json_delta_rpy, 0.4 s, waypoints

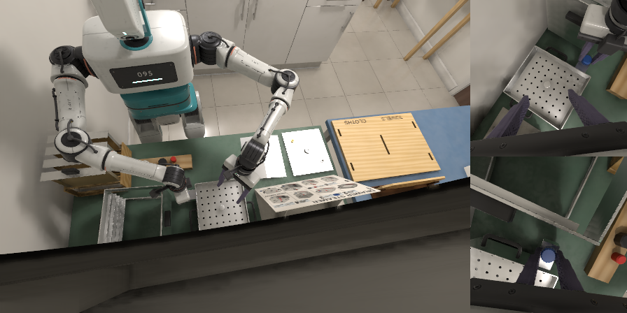R 489 32 84, -1 0 -100, -99 -14 1, 35. L 545 216 193, 20 -28 -94, -81 -58 0, 90. Base. Camera 741 124 1056, -36 16 -92, 23 97 8

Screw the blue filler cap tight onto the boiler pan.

{"right": {"position": {"x": 0.0, "y": 0.2, "z": -0.2}, "rotation": {"roll": 0.0, "pitch": 0.0, "yaw": -14.1}, "grip": 0.21}, "left": {"position": {"x": 0.6, "y": 0.1, "z": -0.5}, "rotation": {"roll": 0.1, "pitch": 0.2, "yaw": 0.4}}, "base": {"forward": -0.1, "left": 0.0, "turn_left": 0.0}}
